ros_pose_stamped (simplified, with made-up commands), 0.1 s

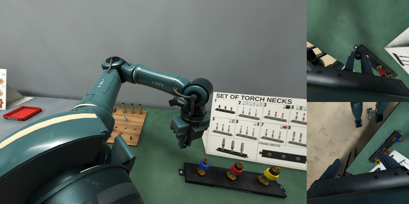R 300 -185 341, 0 0 -100, 0 100 0, 110. L 333 183 157, 0 1 -100, 93 -37 -1, 20. Base. Head 50 32. Camera 87 69 488, 55 65 -53, 77 -64 0
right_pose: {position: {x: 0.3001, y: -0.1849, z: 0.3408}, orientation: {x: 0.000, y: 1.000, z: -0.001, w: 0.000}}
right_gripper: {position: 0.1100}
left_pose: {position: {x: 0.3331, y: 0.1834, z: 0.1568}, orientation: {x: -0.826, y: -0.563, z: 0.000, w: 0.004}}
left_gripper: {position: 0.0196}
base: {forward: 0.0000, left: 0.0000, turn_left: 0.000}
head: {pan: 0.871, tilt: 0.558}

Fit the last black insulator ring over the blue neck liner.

right_pose: {position: {x: 0.3000, y: -0.1850, z: 0.3409}, orientation: {x: 0.000, y: 1.000, z: 0.000, w: 0.000}}
left_pose: {position: {x: 0.3526, y: 0.1369, z: 0.1668}, orientation: {x: -0.829, y: -0.560, z: -0.001, w: 0.000}}
left_gripper: {position: 0.0099}
base: {forward: 0.0001, left: -0.0001, turn_left: 0.000}
